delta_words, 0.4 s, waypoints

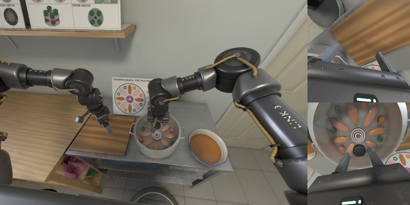R 25 518 349, 2 98 20, -100 0 8, 56. L -276 502 338, 1 100 -1, -64 1 77, 110. Base. Camera 669, 0 70 72, 100 0 0

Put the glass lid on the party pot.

R right 54 up 59 near 22 tipaway 0 open 40 L right 0 B500500500
